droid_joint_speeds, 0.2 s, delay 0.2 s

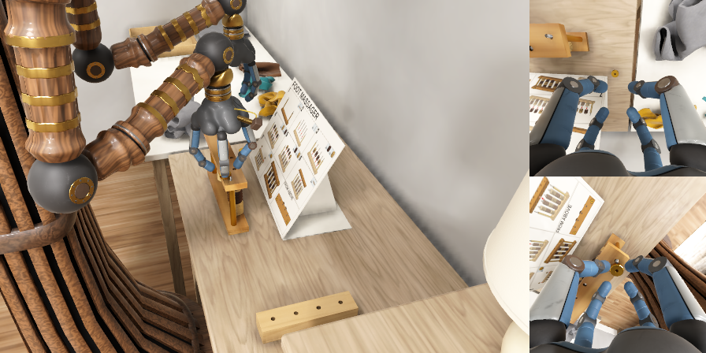R joints -42 -16 4 126 1 -110 -133, 341 -47 203, 1 0 -100, -99 15 -1, 44, tips 0 -32 178, 31 0 179, 0 32 178, -31 0 179. L joints -32 -9 39 119 6 -112 -50, 459 322 213, 0 0 -100, -71 71 0, 59, tips 0 39 179, 39 1 179, 0 -39 179, -39 0 179. Torso joints 626. Base. Camera 176 -1028 836, 22 80 -56, 96 -27 -2

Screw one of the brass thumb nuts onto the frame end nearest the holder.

[0.02, -0.03, 0.01, -0.16, 0.05, 0.17, -0.01, 0.77, 0.000, 0.000, 0.000, 0.000, 0.000, 0.000, 0.000, 0.000, 0.000, 0.000, 0.000, 0.000, 0.00, 0.00, 0.00, 0.00, 0.00, 0.00, 0.00, 0.70, 0.000, 0.000, 0.000, 0.000, 0.000, 0.000, 0.000, 0.000, 0.000, 0.000, 0.000, 0.000, 0.000, 0.000, 0.000, 0.00]
